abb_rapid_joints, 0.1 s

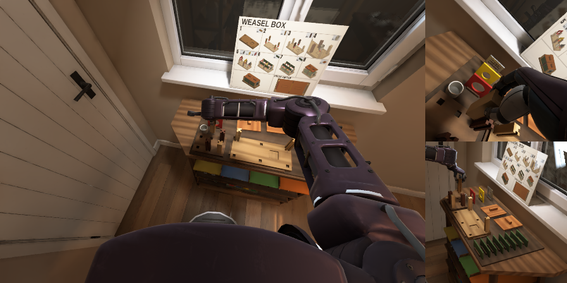R joints 76 13 -103 85 38 -73 97, 559 23 191, 1 1 -100, 99 -17 1, 20, tips 13 23 105, 20 56 106, 5 56 105, -9 35 50, -17 34 46. Torso joints 816. Base. Head 3 58. Camera 120 3 722, 52 3 -85, 5 -100 0
MoveAbsJ [76.3,13.3,-102.6,84.9,38.3,-73.4,96.5], vmax, fine, tool0;
g_MoveTo 20.1;
Set_thumb [12.5,23.1,104.6];
Set_index [19.8,55.7,105.7];
Set_middle [4.8,56.1,105.5];
Set_ring [-8.6,34.7,50.5];
Set_little [-17.4,33.6,45.9];
Set_torso [816.4];
Set_base [0.0,0.0,0.0];
Set_head [3.1,58.5];

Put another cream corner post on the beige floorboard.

MoveAbsJ [85.7,20.0,-109.3,99.0,43.5,-74.7,103.1], vmax, fine, tool0;
g_MoveTo 5.2;
Set_thumb [13.2,31.3,102.5];
Set_index [19.3,52.1,105.1];
Set_middle [4.7,52.5,104.4];
Set_ring [-8.8,34.9,50.0];
Set_little [-17.1,34.3,45.4];
Set_torso [815.3];
